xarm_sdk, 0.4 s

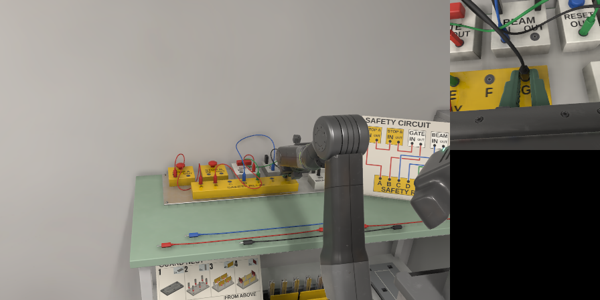R 706 -66 903, 72 0 -70, 0 -100 0, 13. Base. Camera -499 411 1575, 89 -17 -41, -18 -98 2
arm.set_servo_cartesian([705.8, -66.2, 903.3, 179.8, -45.7, -0.1])
arm.set_gripper_position(97)
base.move(0.0, 0.0, 0.0)

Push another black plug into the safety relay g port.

arm.set_servo_cartesian([706.7, -66.2, 898.2, 179.9, -44.5, -0.2])
arm.set_gripper_position(0)
